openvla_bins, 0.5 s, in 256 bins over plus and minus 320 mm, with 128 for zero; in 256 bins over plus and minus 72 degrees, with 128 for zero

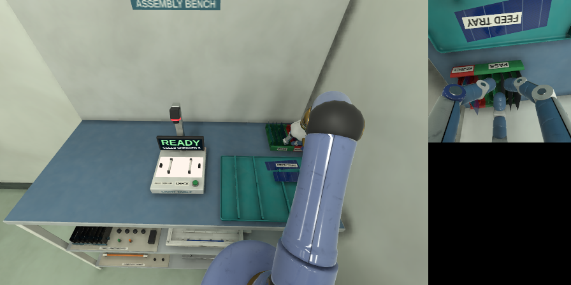R 349 -7 884, -7 40 91, -80 -57 19, 14, tips 0 -15 147, 13 8 147, -13 8 147. Base. Head 0 46. Camera 737, 0 -70 -72

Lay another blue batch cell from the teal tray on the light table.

121 158 100 135 145 185 26 128 128 128 128 128 128 128 128 128 128 128 128 128 128
